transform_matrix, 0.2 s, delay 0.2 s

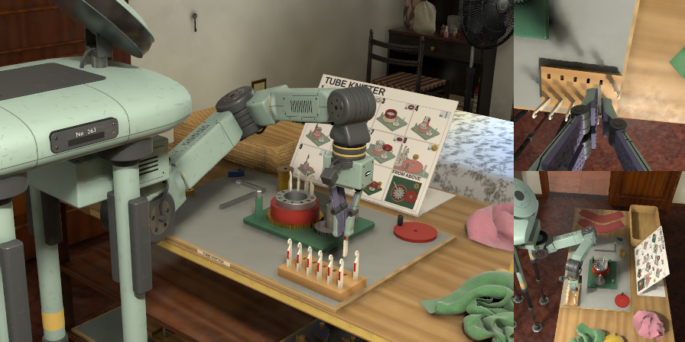R 498 -301 135, 0 0 -100, 13 -99 0, 4. Base. Camera -648 -1124 763, 69 64 -34, 68 -73 1
matrix: 0.992 0.126 -0.001 0.498 0.126 -0.992 -0.004 -0.301 -0.002 0.004 -1.000 0.135; gripper: 0.004
base: 0.000 0.000 0.000

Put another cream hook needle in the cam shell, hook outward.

matrix: 0.666 0.746 -0.004 0.547 0.746 -0.666 -0.003 -0.240 -0.005 -0.001 -1.000 0.207; gripper: 0.000
